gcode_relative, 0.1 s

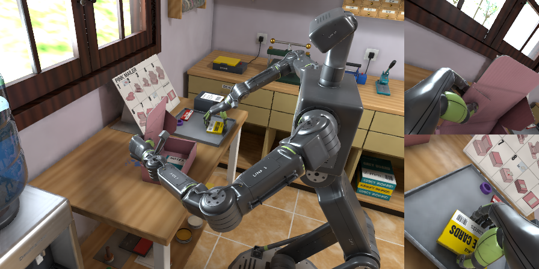R 449 -360 843, 0 0 -100, 99 12 0, 70, tips 16 5 125, 21 89 126, 4 90 125, -13 89 122, -27 87 109. L 603 88 993, 12 -94 -32, -98 -5 -21, 1, tips 14 -40 123, 18 -56 125, 4 -56 124, -14 -55 122, -27 -57 109. Base. Camera 141 1022 1644, 22 -83 -52, -96 -29 5

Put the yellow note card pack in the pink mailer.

T1 G91 G1 X-0.4 Y0.2 Z8.4 A0.0 B0.0 C0.0 S54.7
T2 G91 G1 X0.0 Y0.0 Z0.0 A0.0 B0.0 C0.0 S0.0
